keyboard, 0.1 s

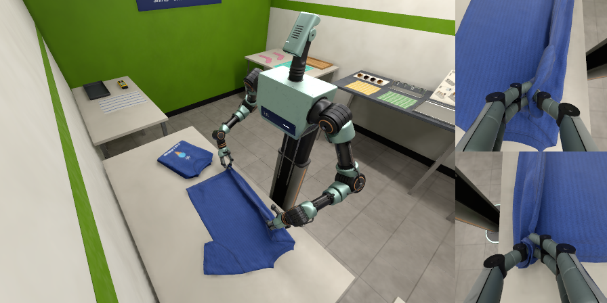R 5 1035 1002, 29 87 -40, -81 0 -59, 0, tips 0 -4 145, 12 5 148, -12 4 146. L 220 986 553, -29 89 36, 78 0 62, 0, tips 0 7 146, 12 -6 148, -12 -6 147. Base. Camera 1895, 0 67 75, 100 0 0

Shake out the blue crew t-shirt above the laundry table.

R> d2 r1 w1 e1 L> d8 r4 w4 q1
